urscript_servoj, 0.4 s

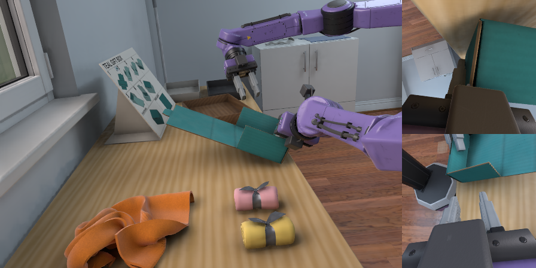R joints 91 12 71 28 11 -122 -61, 603 -100 910, -41 57 -71, 86 51 -9, 35. L joints 55 58 97 121 39 27 -19, 485 45 826, 47 -71 -52, 86 24 45, 14. Torso joints 686. Base. Camera 364 884 1172, 36 -86 -35, -93 -35 -11
servoj([1.5865, 0.2014, 1.2351, 0.4862, 0.1960, -2.1321, -1.0726]) # right
rq_move(161) # right
servoj([0.9683, 1.0105, 1.6999, 2.1105, 0.6816, 0.4690, -0.3283]) # left
rq_move(216) # left
set_torso([0.686])
set_base([0.000, 0.000, 0.0000])

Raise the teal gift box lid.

servoj([1.5875, 0.2532, 1.2261, 0.5367, 0.2077, -2.0408, -1.0002]) # right
servoj([0.8466, 1.0453, 1.7697, 2.1699, 0.3964, 0.4702, -0.2392]) # left
rq_move(255) # left
